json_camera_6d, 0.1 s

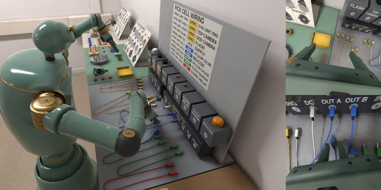R 64 133 1030, 43 55 72, 51 50 -69, 26. L -183 -321 1277, 48 62 62, 28 56 -78, 110. Camera 742, 0 -81 -58
{"right": {"position": [0.064, 0.133, 1.030], "rotation": [0.744, -0.665, 0.066, 0.513, 0.505, -0.695], "gripper": 0.026}, "left": {"position": [-0.183, -0.321, 1.277], "rotation": [0.831, -0.548, -0.093, 0.282, 0.560, -0.779], "gripper": 0.110}}

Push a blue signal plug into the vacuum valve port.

{"right": {"position": [0.067, 0.135, 1.032], "rotation": [0.743, -0.666, 0.066, 0.513, 0.504, -0.694], "gripper": 0.026}, "left": {"position": [-0.183, -0.321, 1.277], "rotation": [0.831, -0.548, -0.093, 0.282, 0.560, -0.779], "gripper": 0.110}}
